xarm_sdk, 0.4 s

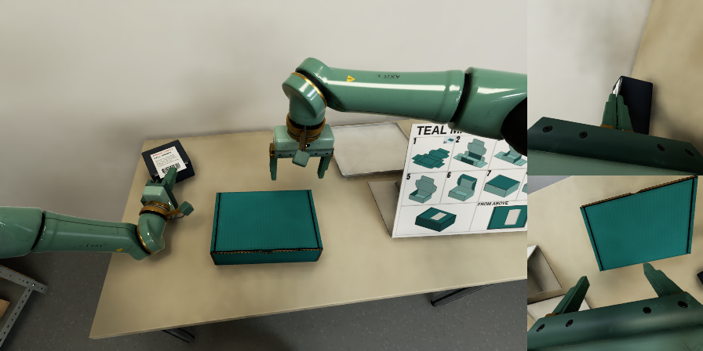R 495 -76 190, 0 0 -100, -5 100 0, 96. L 589 260 81, 100 -6 -3, -3 -2 -100, 0. Base. Head 0 50. Camera 137 0 609, 64 0 -77, 0 -100 0
right.set_servo_cartesian([494.7, -75.8, 189.8, -179.8, -0.2, -177.1])
right.set_gripper_position(744)
left.set_servo_cartesian([588.7, 260.4, 80.6, -91.8, -1.1, -93.2])
left.set_gripper_position(2)
base.move(0.0, 0.0, 0.0)
head.move(0.1, 50.0)

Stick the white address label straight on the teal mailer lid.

right.set_servo_cartesian([494.4, -75.9, 189.8, -179.8, -0.2, -177.1])
left.set_servo_cartesian([585.7, 258.2, 89.7, -92.0, -1.2, -93.2])
left.set_gripper_position(0)
